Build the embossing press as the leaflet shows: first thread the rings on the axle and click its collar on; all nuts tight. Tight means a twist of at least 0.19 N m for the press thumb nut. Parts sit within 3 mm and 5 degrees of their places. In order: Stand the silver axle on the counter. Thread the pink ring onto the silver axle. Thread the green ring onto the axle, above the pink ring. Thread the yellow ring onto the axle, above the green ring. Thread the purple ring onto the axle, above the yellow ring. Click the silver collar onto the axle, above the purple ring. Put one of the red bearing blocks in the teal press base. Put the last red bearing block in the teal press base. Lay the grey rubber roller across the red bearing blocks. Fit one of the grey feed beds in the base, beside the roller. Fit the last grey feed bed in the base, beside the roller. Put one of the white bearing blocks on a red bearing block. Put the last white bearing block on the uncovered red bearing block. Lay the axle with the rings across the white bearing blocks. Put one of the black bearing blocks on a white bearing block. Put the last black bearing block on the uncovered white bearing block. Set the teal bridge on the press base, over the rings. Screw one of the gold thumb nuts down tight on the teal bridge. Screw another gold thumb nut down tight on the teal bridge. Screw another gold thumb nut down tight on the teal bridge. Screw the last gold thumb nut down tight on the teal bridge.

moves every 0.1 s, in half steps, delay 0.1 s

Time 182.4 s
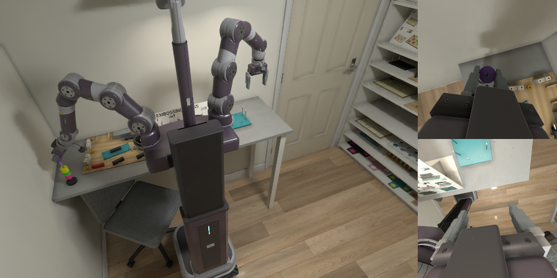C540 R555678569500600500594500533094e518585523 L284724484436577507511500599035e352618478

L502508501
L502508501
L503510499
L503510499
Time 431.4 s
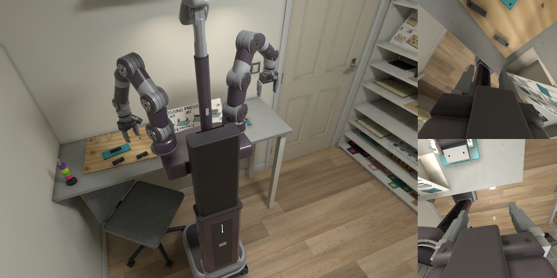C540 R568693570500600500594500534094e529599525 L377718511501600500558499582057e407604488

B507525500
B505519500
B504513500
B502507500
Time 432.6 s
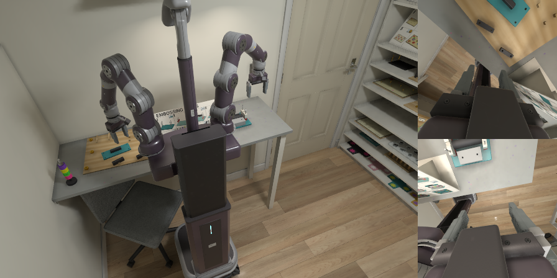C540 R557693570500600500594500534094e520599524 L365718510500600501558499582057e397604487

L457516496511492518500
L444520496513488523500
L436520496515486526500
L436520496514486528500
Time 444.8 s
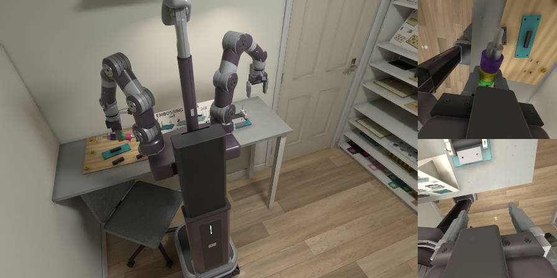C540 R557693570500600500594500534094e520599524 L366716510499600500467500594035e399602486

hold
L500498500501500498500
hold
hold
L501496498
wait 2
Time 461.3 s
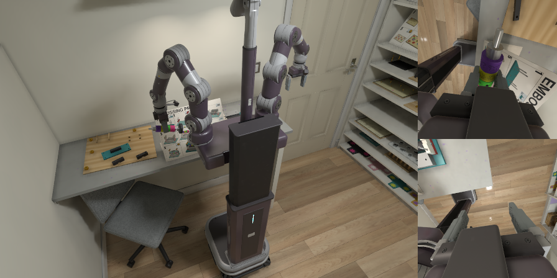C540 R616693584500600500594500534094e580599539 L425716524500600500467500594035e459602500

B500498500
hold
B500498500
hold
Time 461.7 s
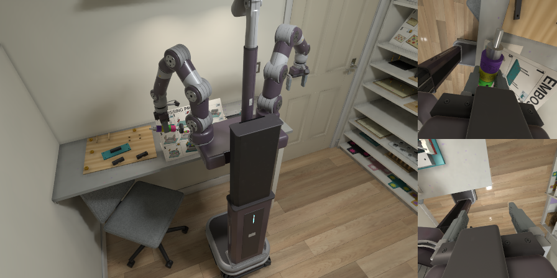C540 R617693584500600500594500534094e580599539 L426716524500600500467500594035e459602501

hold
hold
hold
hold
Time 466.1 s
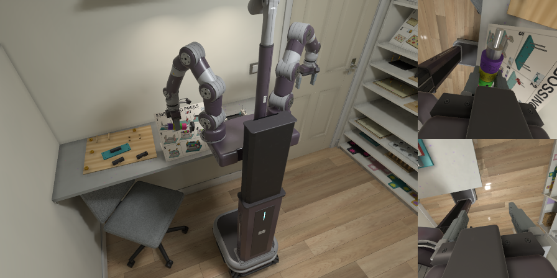C540 R632693588500600500594500534094e595599542 L441716528500600500467500594035e474602504

hold
B500499500
B500498500
B500497500
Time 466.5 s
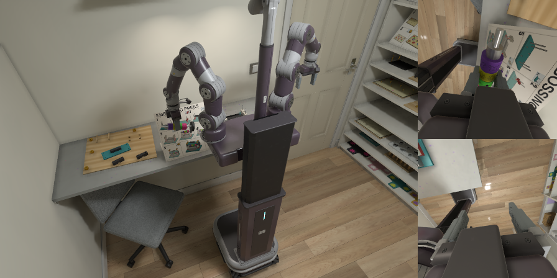C540 R632693588500600500594500534094e596599543 L441716528500600500467500594035e475602504

B500497500
B499497500
B499497500
B500497501
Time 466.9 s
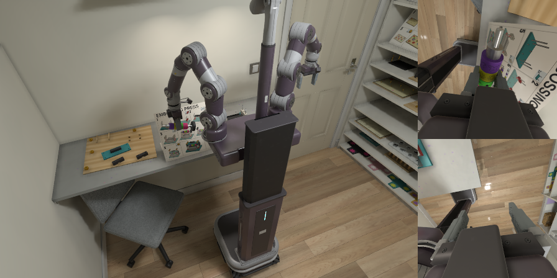C540 R634693588500600500594500534094e597599543 L443716528500600500467500594035e476602505

B500496500
B500496500
B500496500
B499496500
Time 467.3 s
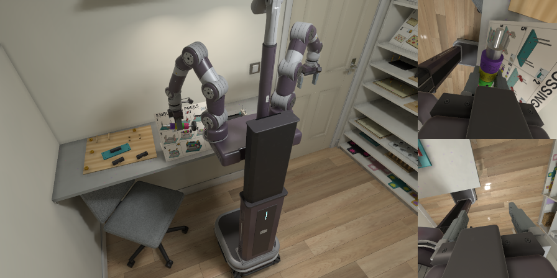C540 R635693589500600500594500534094e599599543 L444716529500600500467500594035e478602505

B499495500
B499495500
B500495500
B500495500
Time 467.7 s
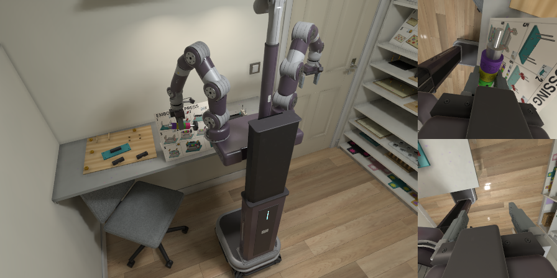C540 R638693589500600500594500534094e601599544 L446716529500600500467500594035e480602505

B499495500
B499495500
B500494500
B500494500
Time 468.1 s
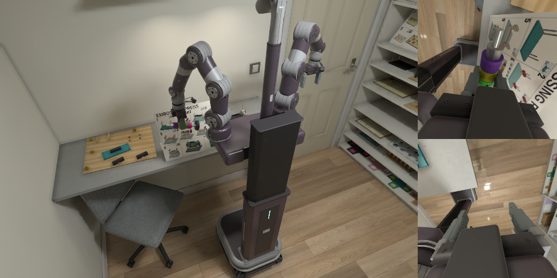C540 R640693590500600500594500534094e603599544 L449716530500600500467500594035e482602506

B499495500
B499495500
B499495500
B500495500
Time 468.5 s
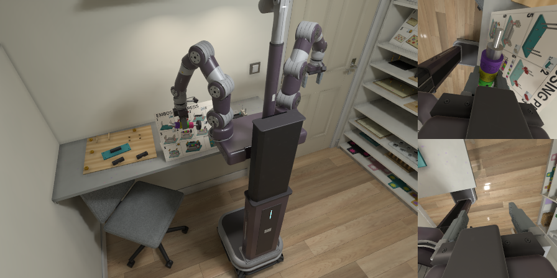C540 R642693591500600500594500534094e605599545 L451716530500600500467500594035e484602507

B500495500
B499495500
B499496500
B500496500
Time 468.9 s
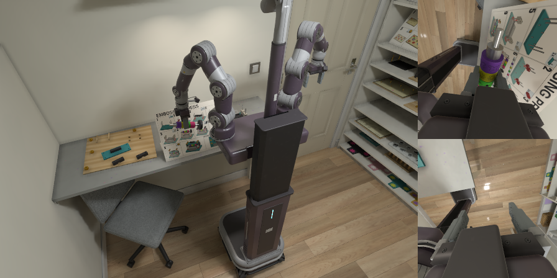C540 R644693591500600500594500534094e607599545 L453716531500600500467500594035e486602507

B500496500
B499496500
B499496500
B500497500
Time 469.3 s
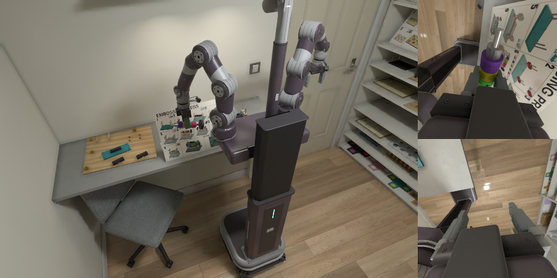C540 R646693591500600500594500534094e609599546 L455716531500600500467500594035e488602507

B500497500
hold
B500498500
hold
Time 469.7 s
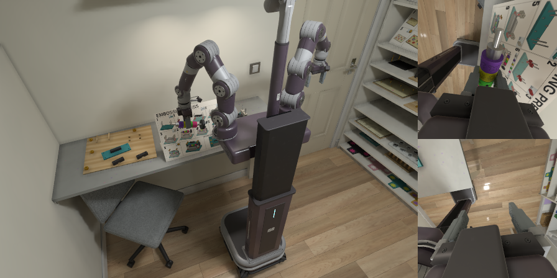C540 R647693592500600500594500534094e610599546 L456716532500600500467500594035e489602508

B500499500
hold
hold
B500499500
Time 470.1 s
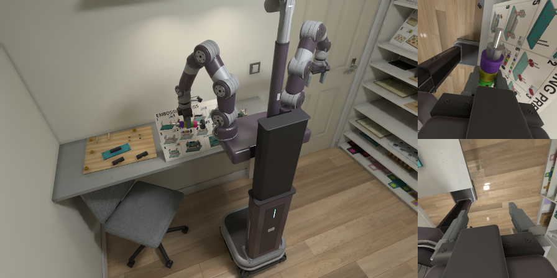C540 R647693592500600500594500534094e610599546 L456716532500600500467500594035e489602508

hold
hold
B500499500
B499498500
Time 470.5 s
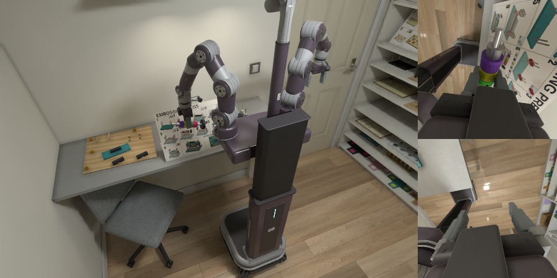C540 R648693592500600500594500534094e611599546 L456716532500600500467500594035e490602508

B499498500
B500498500
B500497500
B500497500
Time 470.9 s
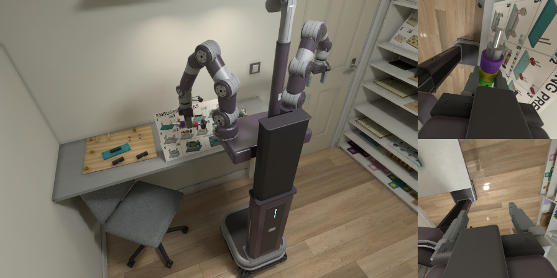C540 R649693592500600500594500534094e612599546 L457716532500600500467500594035e491602508

B500497500
B500496500
B499496500
B499496500
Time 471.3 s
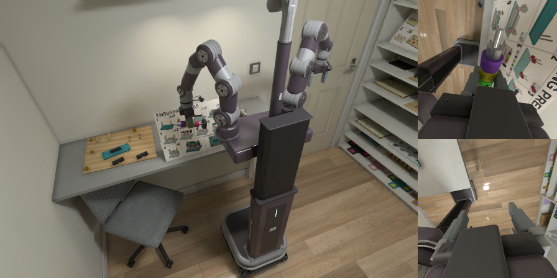C540 R650693593500600500594500534094e613599547 L459716532500600500467500594035e492602509

B500495500
B500495500
B499495500
B499495500
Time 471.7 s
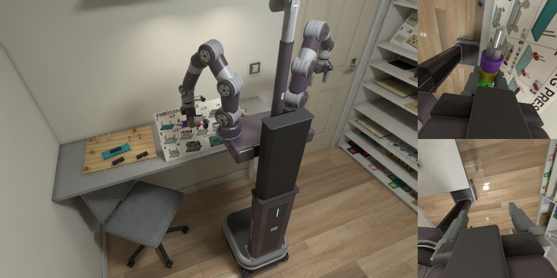C540 R652693593500600500594500534094e615599547 L461716533500600500467500594035e494602509

B500495500
B500495500
B499495500
B499495500
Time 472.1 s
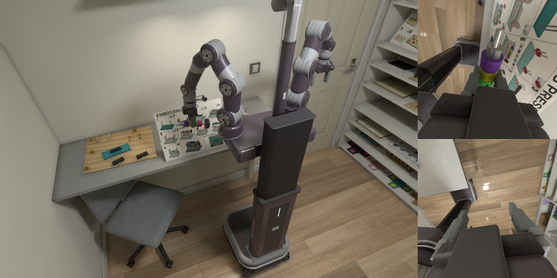C540 R654693594500600500594500534094e618599548 L463716533500600500467500594035e497602510

B499495500
B499494500
B500494500
B500495500
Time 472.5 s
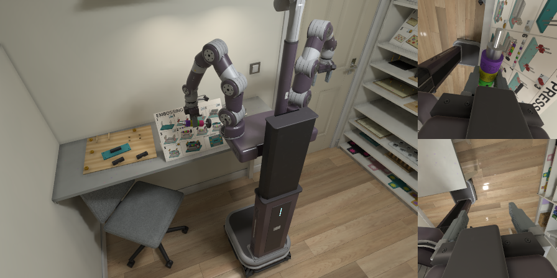C540 R657693594500600500594500534094e620599549 L466716534500600500467500594035e499602510

B499495500
B499495500
B500496500
B500496500
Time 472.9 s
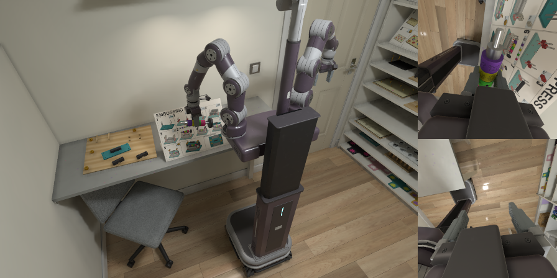C540 R659693595500600500594500534094e622599549 L468716534500600500467500594035e501602511

B500496500
B499496500
B499496500
B500496500
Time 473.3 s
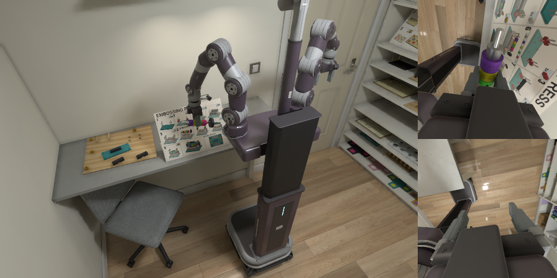C540 R661693595500600500594500534094e624599549 L469716535500600500467500594035e503602511

B500497500
B500498500
B500498500
B500498500
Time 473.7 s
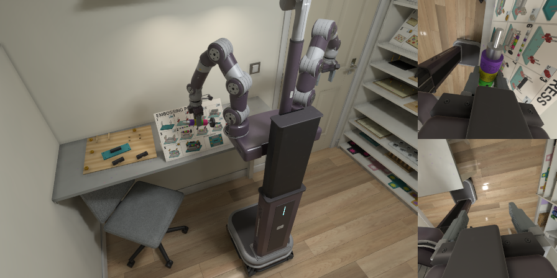C540 R662693595500600500594500534094e625599550 L470716535500600500467500594035e504602511

hold
B500499500
hold
hold
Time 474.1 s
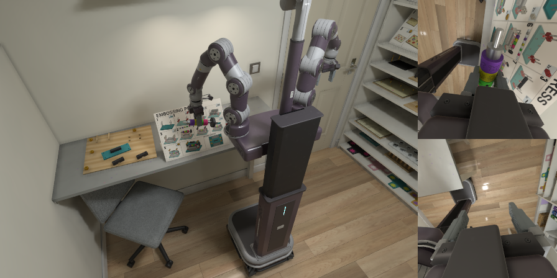C540 R662693596500600500594500534094e625599550 L471716535500600500467500594035e504602512

hold
B499499500
hold
B500499500
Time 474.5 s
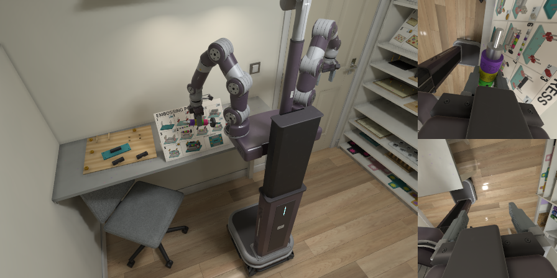C540 R662693595500600500594500534094e626599550 L471716535500600500467500594035e505602511

B500498500
B500498500
B500497500
B500497500
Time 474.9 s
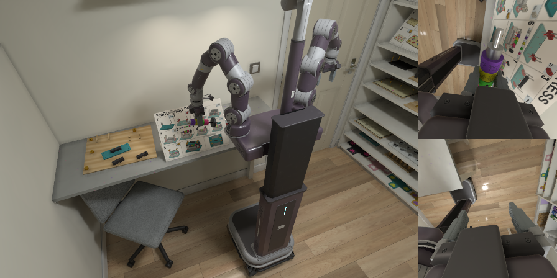C540 R663693596500600500594500534094e626599550 L472716536500600500467500594035e505602512

B500497500
B499497500
B499496500
B500496500
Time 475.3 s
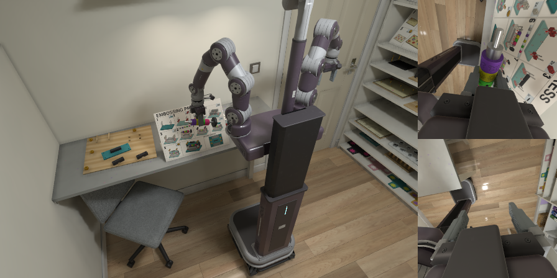C540 R665693596500600500594500534094e628599550 L473716536500600500467500594035e507602512

B500496500
B499495500
B499495500
B500495500
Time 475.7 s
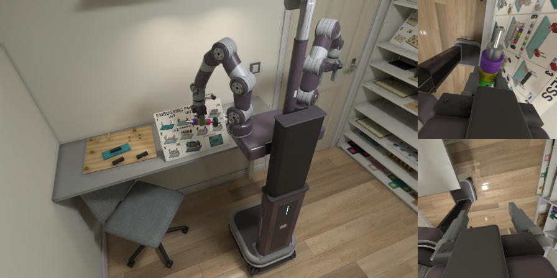C540 R667693597500600500594500534094e630599551 L475716536500600500467500594035e509602513

B500495500
B499495500
B499495500
B500495500
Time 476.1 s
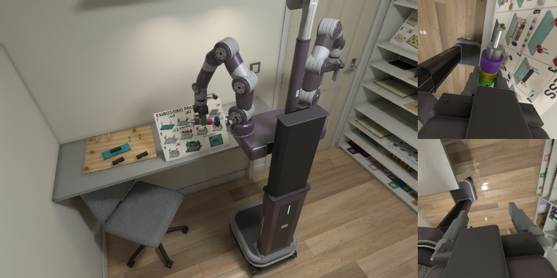C540 R669693597500600500594500534094e632599551 L478716537500600500467500594035e511602513

B500494500
B499494500
B499495500
B499495500
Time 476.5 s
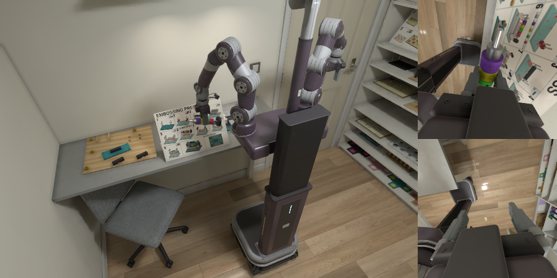C540 R671693598500600500594500534094e634599552 L480716538500600500467500594035e513602514

B500495500
B500495501
B499495500
B499495500
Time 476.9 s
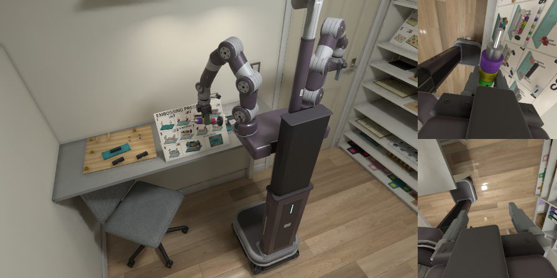C540 R673693598500600500594500534094e637599553 L482716538500600500467500594035e516602514

B500496500
B500496500
B499496500
B499496500
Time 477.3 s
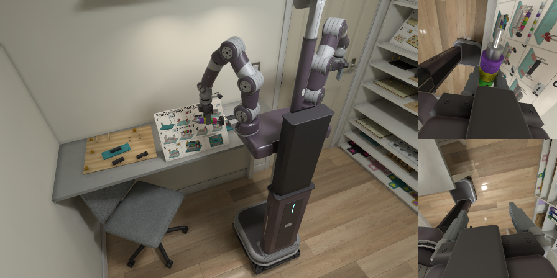C540 R675693599500600500594500534094e638599553 L484716538500600500467500594035e517602515

B500497500
B500497500
B500497500
hold
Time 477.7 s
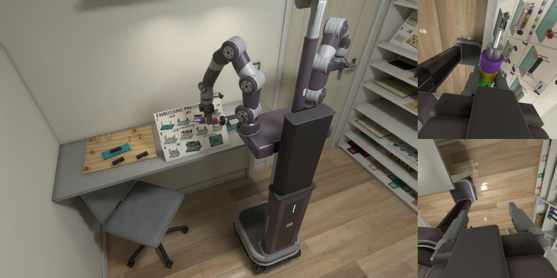C540 R677693599500600500594500534094e640599553 L485716539500600500467500594035e519602515

B500498500
hold
B500499500
hold
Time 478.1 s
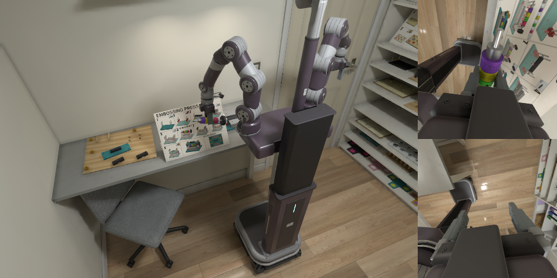C540 R677693599500600500594500534094e640599554 L486716539500600500467500594035e519602515

hold
B499499500
B499498500
B500496500
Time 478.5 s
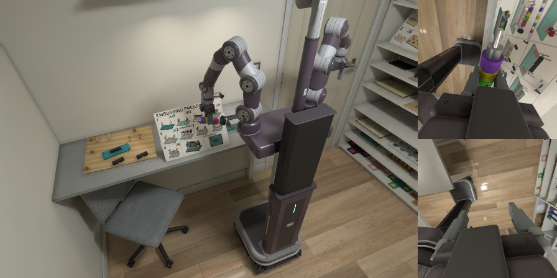C540 R677693599500600500594500534094e641599554 L486716539500600500467500594035e520602515

B500495500
B499493500
B499491500
B499490500
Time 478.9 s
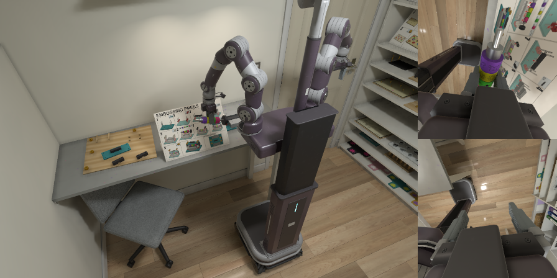C540 R680693600500600500594500534094e644599554 L489716540500600500467500594035e523602516

B499489500
B499488500
B498487500
B498485500
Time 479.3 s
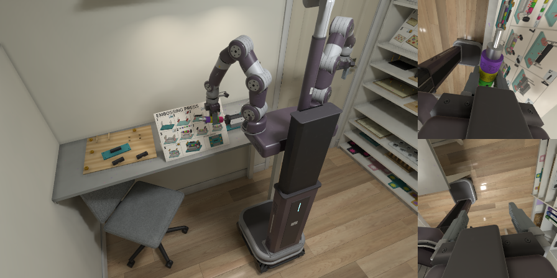C540 R686693601500600500594500534094e649599556 L494716541500600500467500594035e528602517

B499484500
B499484500
B498484500
B498484500
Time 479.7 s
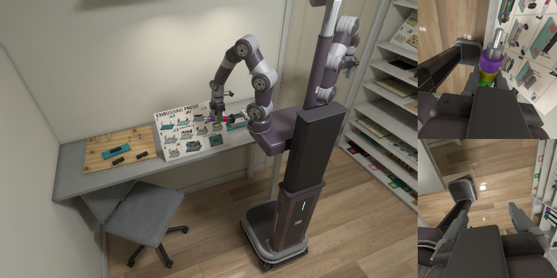C540 R693693603500600500594500534094e656599557 L501716543500600500467500594035e535602519

B498484500
B498483500
B498483500
B498484500
